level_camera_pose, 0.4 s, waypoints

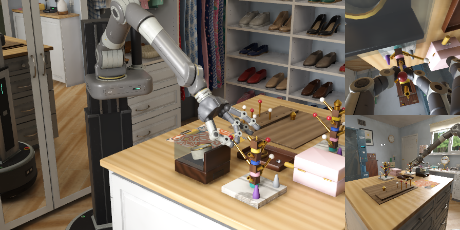R 201 656 1543, 52 73 -44, 79 -23 56, 3, tips 0 -15 175, 30 96 176, 0 11 178, -30 94 176. Base. Camera 823, -1 34 94, 100 2 0
R550664636552573456579477556003t500500500i500500500m500500500r500500500 B500500500

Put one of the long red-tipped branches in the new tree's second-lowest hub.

R551664636553572455580476555000t500507497m500488495
